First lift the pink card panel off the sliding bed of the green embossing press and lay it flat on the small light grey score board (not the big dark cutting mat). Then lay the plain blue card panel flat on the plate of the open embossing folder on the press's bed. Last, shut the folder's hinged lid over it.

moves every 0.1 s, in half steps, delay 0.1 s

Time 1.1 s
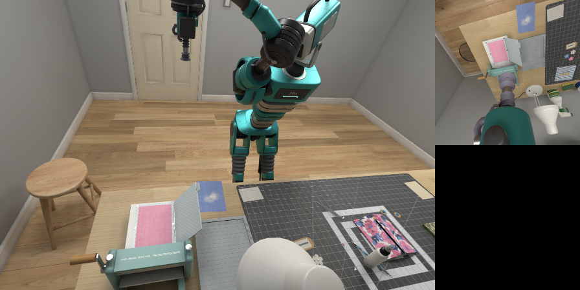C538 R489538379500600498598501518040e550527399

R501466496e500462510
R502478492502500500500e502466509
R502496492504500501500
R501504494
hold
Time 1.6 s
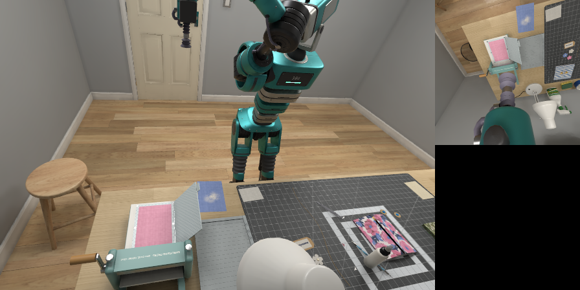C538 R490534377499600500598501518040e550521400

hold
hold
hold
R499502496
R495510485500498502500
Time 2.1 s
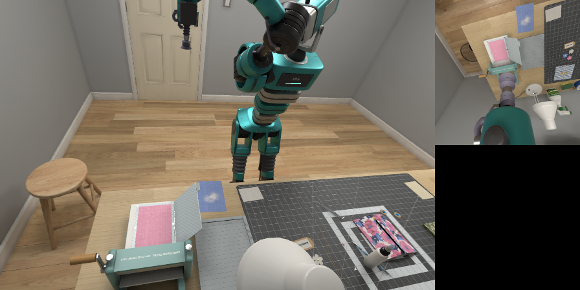C538 R490534377499600500598501518040e550521400

R491522467499494504500e490524479
R487536448499490504500e484544468
R482552433499486506500e478558460
R478570422498482508500e477574456
R477586417498478508500
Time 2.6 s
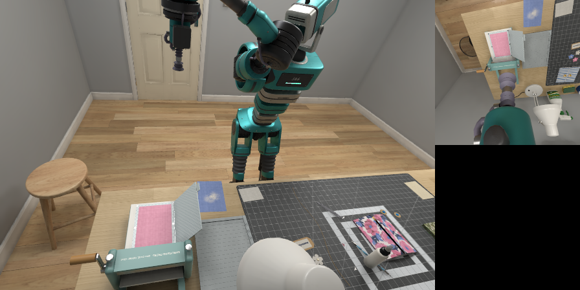C538 R486546361494600499596506529040e545534391

R476602415497474505500e466600460
R475614419497472505500e457620464
R475632427499472504500e456624476
R476640442500470502500e455620488
R477644456502470500500e453620500
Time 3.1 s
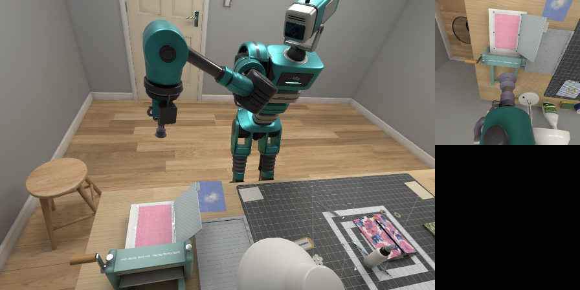C538 R479579341491600498584509553040e534565384

R479638473501472496500e453610510
R482632488501474494500e455602521
R484618499501476494500e458590526
R484602507501480494500e463574529
R487586513502484492500e467560528
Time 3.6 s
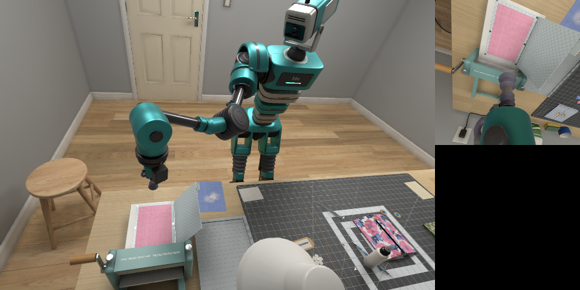C538 R474613338496600499570504571040e522591389

R491562514501490494500e474544523
R495542511501494496500e484528515
R499520506500496498500e492514508
R500506502
hold
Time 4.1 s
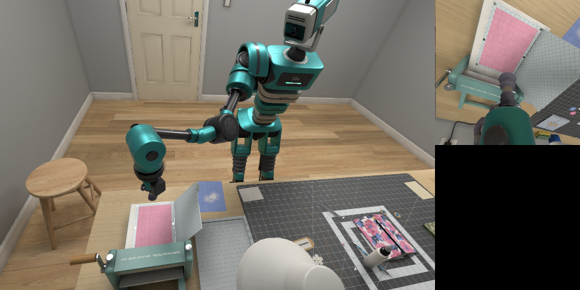C538 R473623340499600500566501575040e518598393

hold
R500520500e509504498
R502544500e517508498
R502564498e521512498
R502576500e514518503
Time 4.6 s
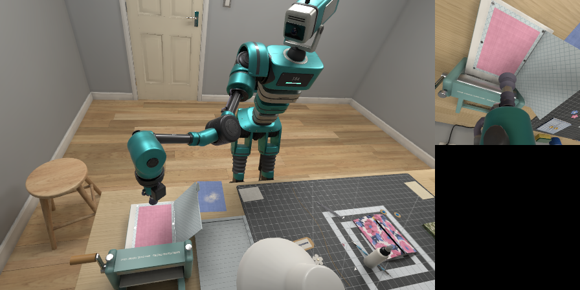C538 R473632340499600500566501575040e521599393

R502584500
R500582500
R500574502
R500562500
R500546500
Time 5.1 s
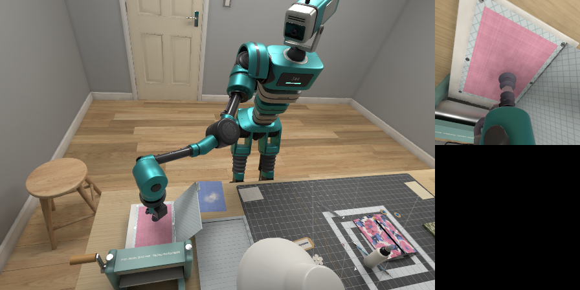C538 R473653340499600500566500575040e520604396

R500530500
R500518500
R500512500
hold
hold
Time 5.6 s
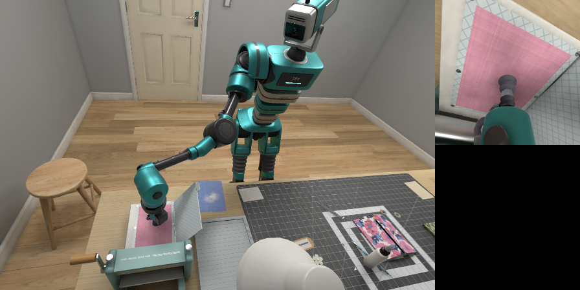C538 R473658340499600500566501575040e518605397

hold
R500502500500500500460
hold
hold
hold
hold
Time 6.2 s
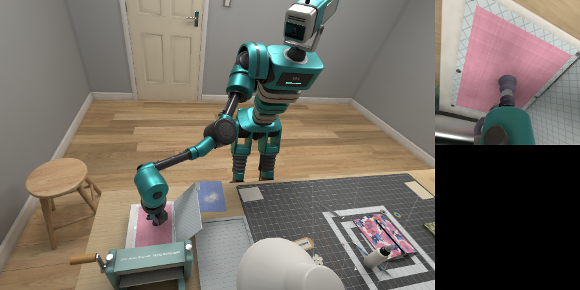C538 R473658340499600499566501575000e518605397

hold
hold
hold
R502494500
R503480503500498500500
R505456503500498502500
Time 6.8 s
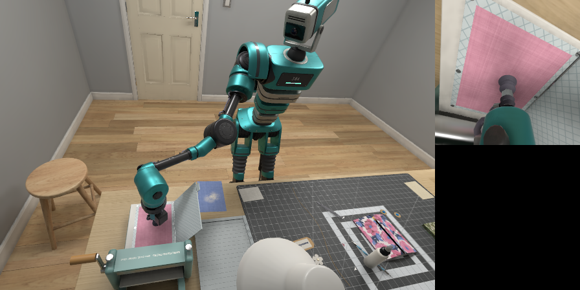C538 R473657340499600500566501575000e520605396

R511436506499496504500
R523420509499494504500
R533408507499496506500
R547406502501496506500e573470473
R561410495502496509500e589448466
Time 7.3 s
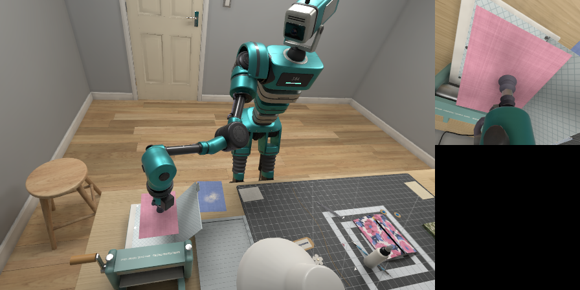C538 R479636342494600497563506578000e535603392

R576424488502498509500e589452477
R588444482502500511500
R597466478502502511500
R605484478500504508500
R605506478499504504500
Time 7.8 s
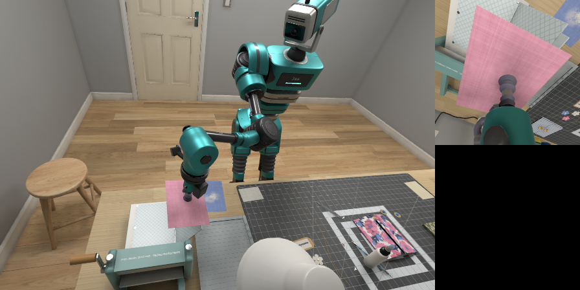C538 R503621338486599498562511578000e558597391

R601526479500504502500
R591546479500504500500
R578566480499504496500
R560584480498504491500
R538596478498502489500
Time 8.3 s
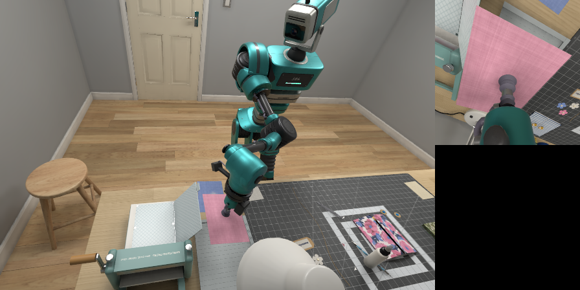C538 R527633332486599498565511575000e569600396

R521600480499500487500
R508596483497500487500
R503584488497498487500
R498566491497498487500
R497542495498500491500
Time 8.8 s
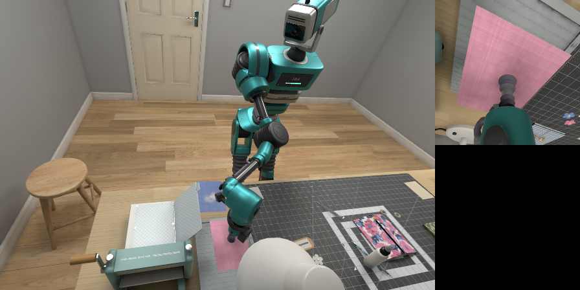C538 R532658328497600497566504575000e560605396

R498518500499500496500
hold
hold
hold
R498518500
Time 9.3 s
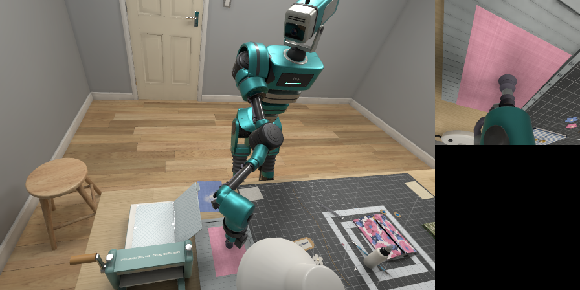C538 R532662327500600496566502575000e559605396

R498536500
R498538500
R500528500
R500520500
R500512498
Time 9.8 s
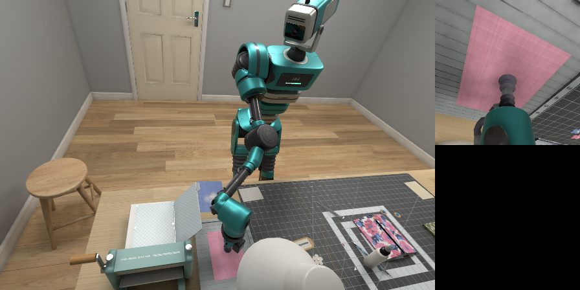C538 R531670327500600497566502575000e555607396

R500506498
hold
hold
R500502500500500500530
hold
hold
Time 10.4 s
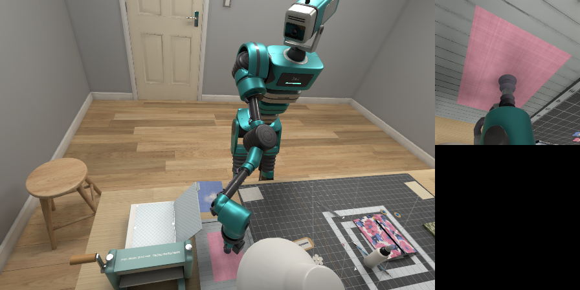C538 R531670327500600497566502575000e554607396

hold
hold
hold
R500494502
R500482502502498502500
R502464509507492506500e520498504
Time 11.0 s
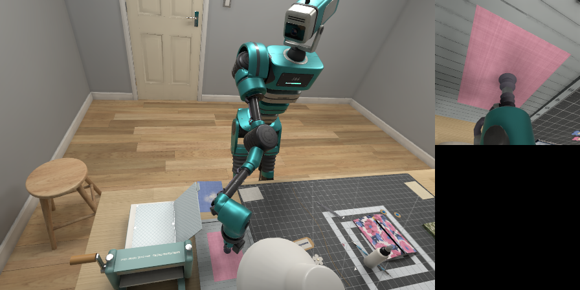C538 R531669327499600497565503576040e555607396

R504446519512486511500e529496506
R503436533515480514500
R499428551520476513500
R489430567521472509500
R477438579518470504500
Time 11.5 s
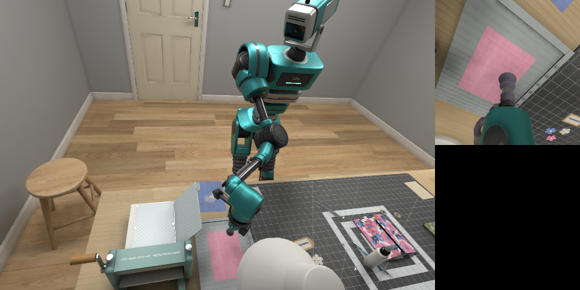C538 R531651339488599510549497587040e567607400

R465452584515468499500
R454470588510466492500
R452486588507466487500
R453500582503466486500
R459512577499466487500e491540531
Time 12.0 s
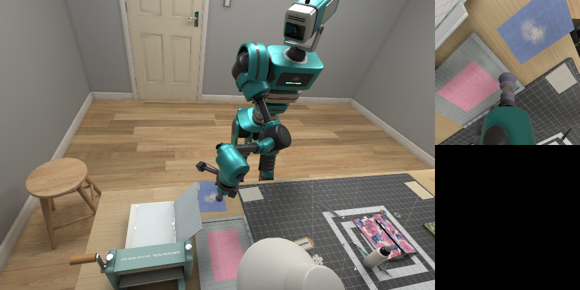C538 R519644362492599513519489598040e571614408

R466518572494466489500e490542535
R476524562494468489500
R485528550492470488500
R492528535492474490500
R498526520495480495500
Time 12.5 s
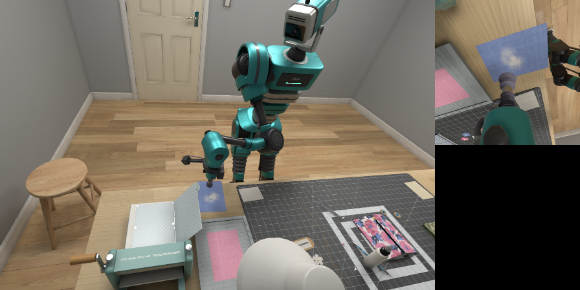C538 R514650377500600505488495599040e570623417

R500518510497488495500
R499508504
hold
hold
R502518502
R503538507
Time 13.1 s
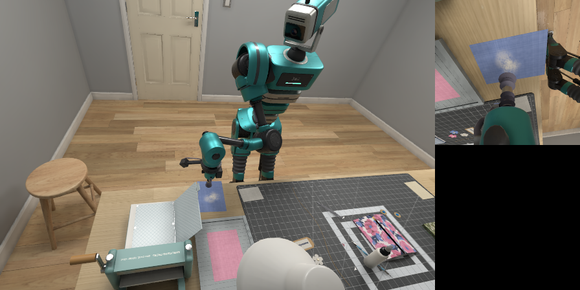C538 R513653378502600503483497598040e570625419

R504554511
R504562511
R501560506
R500550500
R500534500
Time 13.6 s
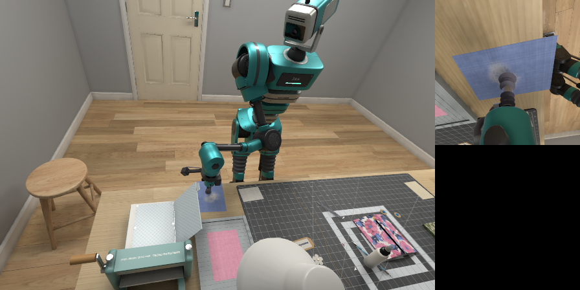C538 R514668381502600504483497598040e570628423

R500522500
R500514500
R500510500
hold
hold
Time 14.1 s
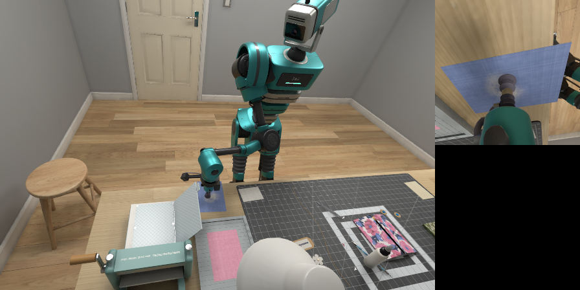C538 R514673380502600503483497598040e570628424

hold
R500502500500500500460
hold
hold
hold
hold
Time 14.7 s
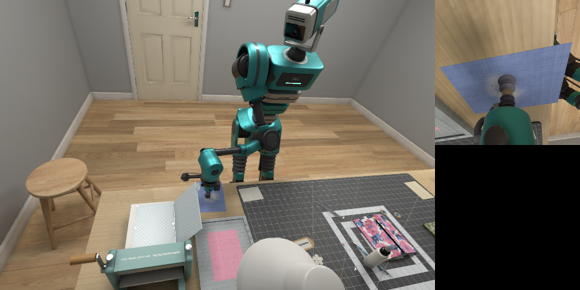C538 R514673380502600503483497599000e570628424

hold
hold
hold
R500496500
R500482500
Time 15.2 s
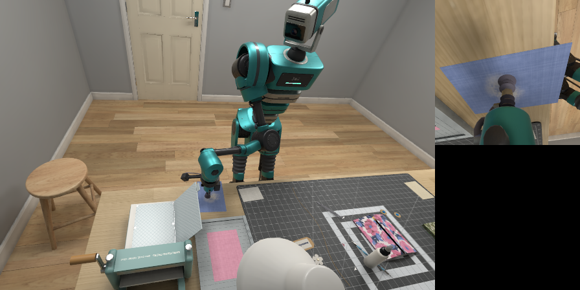C538 R514673380502600503483497599000e570628424

R499460494500498502500
R501444488
R505430479500498502500e500486480
R509418469499500504500e502482474
R512412462499500506500
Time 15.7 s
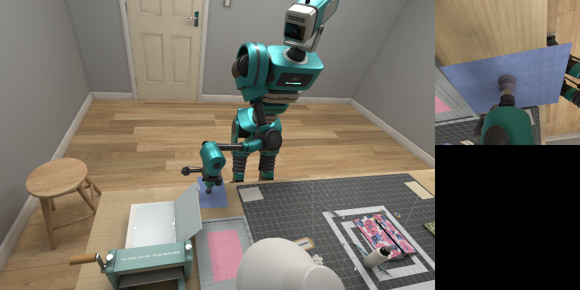C538 R515658377500600502482498598000e571625419

R516412454498500508500
R517414449495500511500
R520416445495498513500
R515418442493498513500
R501420441493500513500
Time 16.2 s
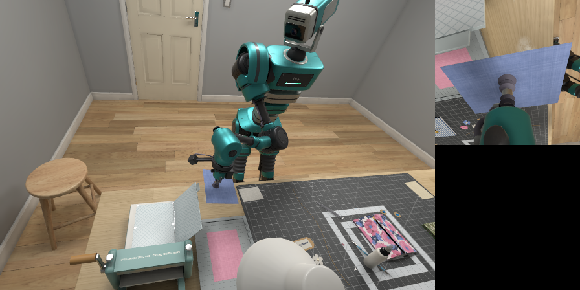C538 R520634363490599498481500598000e573615409

R474432441494500509500
R445448445495498505500
R423464450498498500500e445452443
R413478458501498496500e449434442
R409492466502496492500e446426447
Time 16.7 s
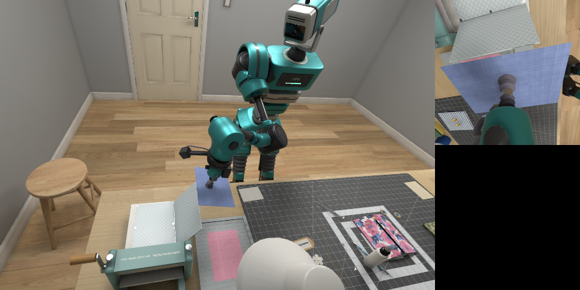C538 R507619348486599495481502598000e560602394

R406506471504496491500e435426453
R408524474504496491500e426436463
R413544477502496492500e416466480
R422560481499498494500e411496495
R434574484499500494500e415514506
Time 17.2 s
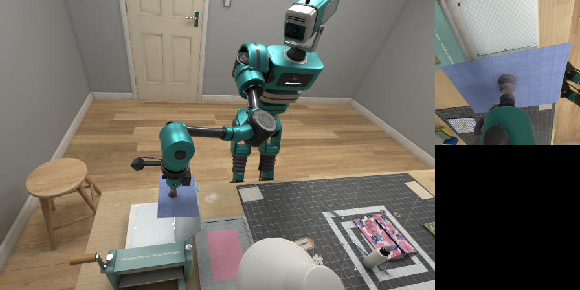C538 R482625341494600499477500597000e539589386

R446580484499500496500
R456580484497498497500
R470572487
R482558490497500497500
R491538494
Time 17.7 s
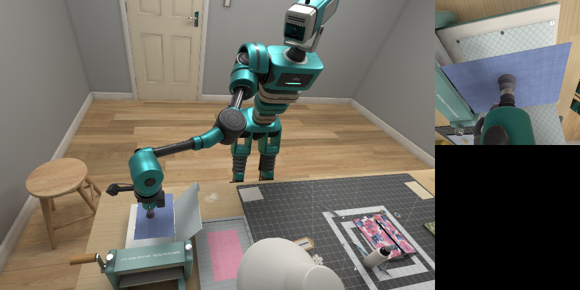C538 R470645337498600498476501597000e520593390

R497516497
hold
R502502500
hold
R500512502
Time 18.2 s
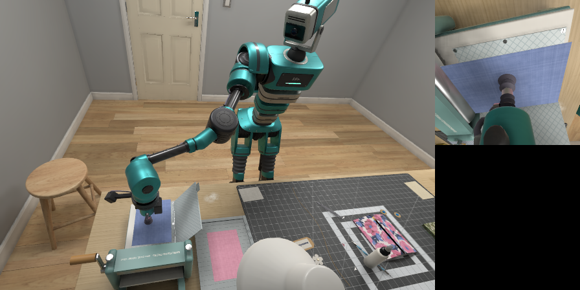C538 R469648336499600497477503597000e518593391

R500528502
R502536502
R502532502
R500524502
R498516500
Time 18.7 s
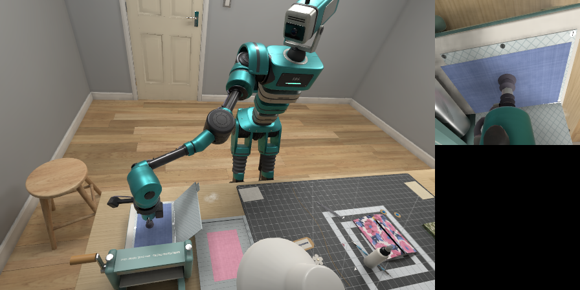C538 R469656337499600497477502597000e515596393

R500510500
hold
hold
R500502500500500500530
hold
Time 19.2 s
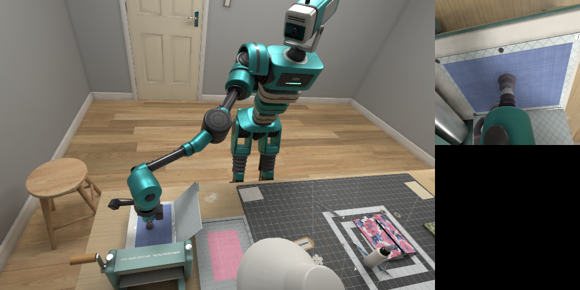C538 R469657337499600498477502597000e513596394

hold
hold
R500500498
R500492498502500502500
R502480500503500507500
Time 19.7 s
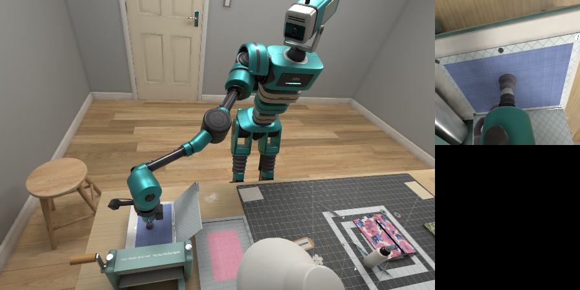C538 R469657337499600498477502597040e514596393

R506472499505502513500
R515464499510502521500
R525452499512500527500
R535440498514500532500
R546434496513500534500
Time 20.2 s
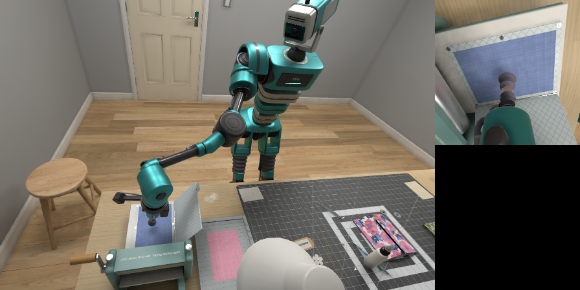C538 R473647336481598505478490597040e532595389

R552432497513502534500
R558436498513502534500
R562442499513500534500
R563450502511500535500
R565456502509500535500
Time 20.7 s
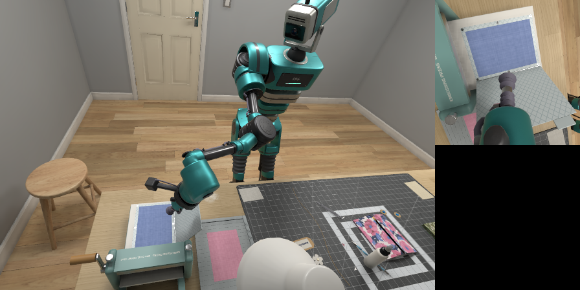C538 R488629336451586515484474595040e554596390

R565464502509500535500
R563472503509498535500
R560482505509498535500
R558494507507498534500e533528528
R554508506507496534500e520540531
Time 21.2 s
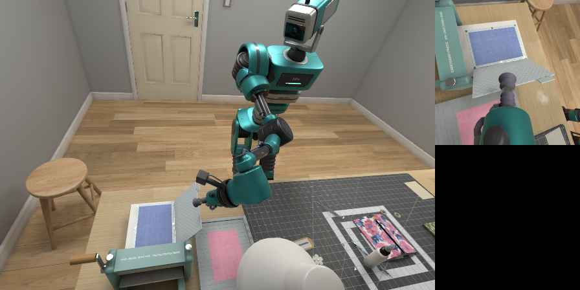C538 R506621337426564520494464593040e567601396

R547522508505494534500e512544531
R539532509505494534500e503548533
R529538508502492535500e491548531
R516546510503490533500e483552531
R504546511501488533500e477548530
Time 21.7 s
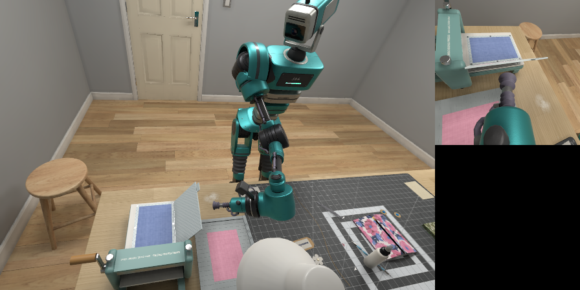C538 R517629339408535516500459591040e567614405

R487548512501486533500e473546529
R474544509501486533500e470538524
R466544507501484531500
R460538506500484529500
R460530504498484526500
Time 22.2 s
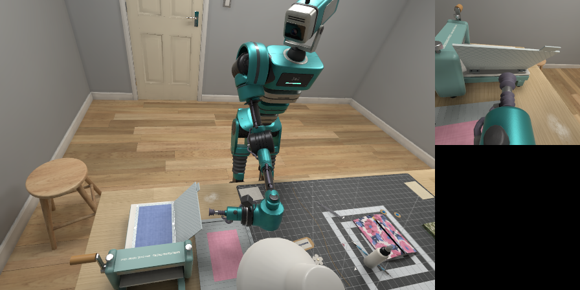C538 R511641342400505503501459591040e559624412

R465522502499484524500
R473514500500488520500
R482508500501490515500
R492504500500494508500
R498500500
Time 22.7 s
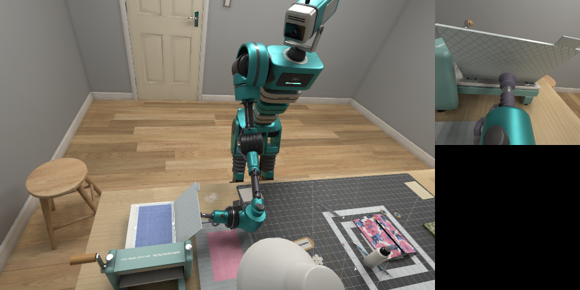C538 R503646342401486491497459591040e553628415

hold
R500500500
R498498500500500500460
R490488498
R480478498500498502500
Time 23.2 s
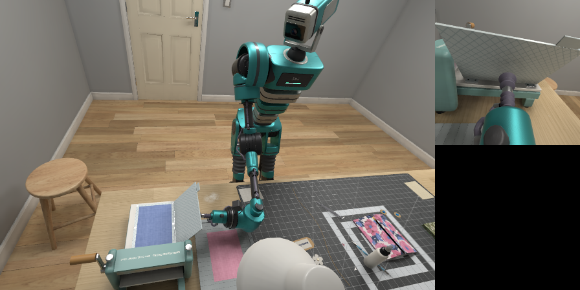C538 R503644342401486491498459591040e552628415

R472476496500496502500
R468478495500494500500
R469480493499494496500
R470484496497494493500
R474490496497494495500
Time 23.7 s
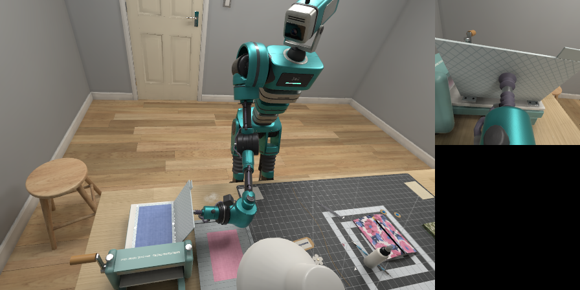C538 R494638340402488486492461592000e550630417

R480494498499496496500
R484496497499498494500
R488498497500498492500
R492498498502500492500
R492498498502500492500
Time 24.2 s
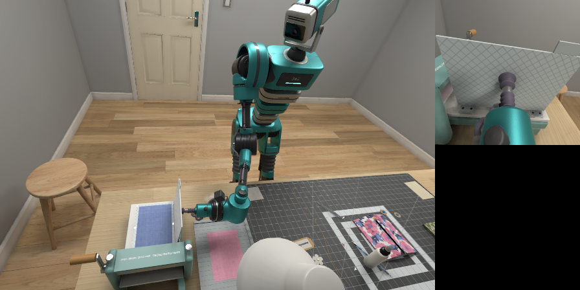C538 R490638340401494484488461591000e549631418

R488498497503502488500
R484498497501502484500
R479500495503504478500
R477502495506506473500
R475504494507508469500
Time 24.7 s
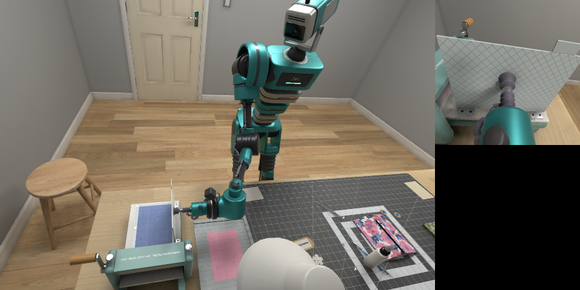C538 R485637339402513487483461590000e551628415

R477506495507506467500
R477508495507504467500
R477510495507504467500
R479512495507504467500
R479512495505502466500
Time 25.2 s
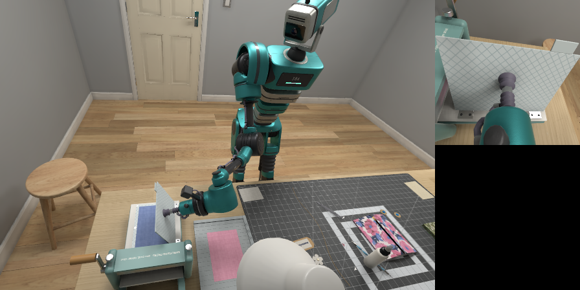C538 R479639338411545492473461588000e550622407

R480514496505500466500
R480516496505500466500
R480518496505500466500
R482518496505500466500
R485518495505500466500
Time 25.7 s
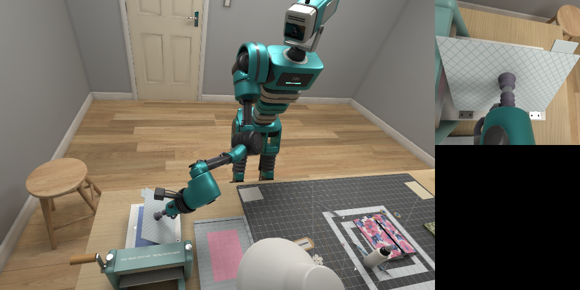C538 R474643337432573495460468586000e544616400

R487518495503498466500e461478483
R487520495501498466500
R487522495503498468500
R489522495501498467500
R491522496499498465500
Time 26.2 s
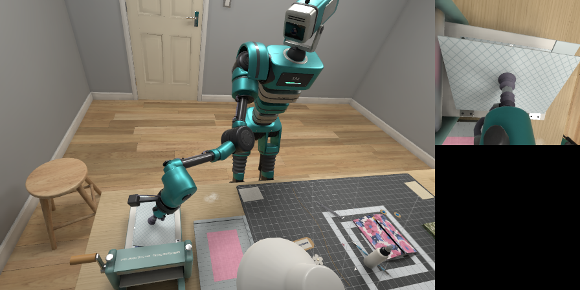C538 R470649336460592496449482584000e533609396

R492524498499498467500
R494522499498498471500
R496518499497500475500
R498514500496500481500
R498512500495500487500
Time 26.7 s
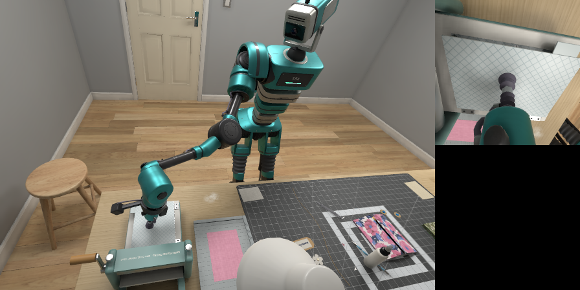C538 R469654336487599494445497583000e521603395

R500510500496500491500
R500506500497500495500
R500504500498500498500
R500504500498500498500
R500504500
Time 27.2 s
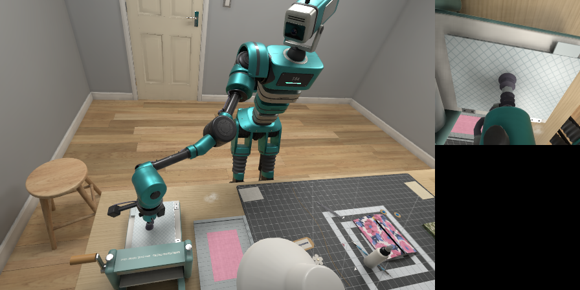C538 R469656336493599493445502583000e517602395

R500502500498500500500
R500504500498500500500
R500504500498500498500
R500506500
R500506500498500500500
